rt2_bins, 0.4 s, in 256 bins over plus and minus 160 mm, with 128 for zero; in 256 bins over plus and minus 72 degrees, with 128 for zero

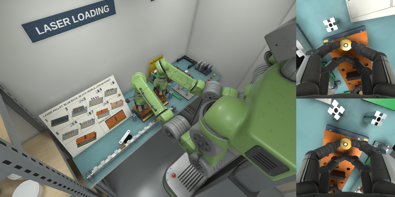R 522 2 51, 0 1 -100, -93 -36 0, 18, tips 18 -17 146, 18 17 145, -18 3 145, -18 -6 145. L 515 174 52, -1 0 -100, 96 -29 -1, 18, tips 20 17 145, 18 -17 146, -18 -4 145, -18 5 145. Base. Camera 46 508 874, 48 -40 -78, -64 -77 0

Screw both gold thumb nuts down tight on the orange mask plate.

0 131 128 128 128 128 110 248 128 128 128 128 128 128 128 128 128 128 128 128 126 129 128 128 127 110 249 128 128 128 128 128 128 128 128 128 128 128 128 128 128 128
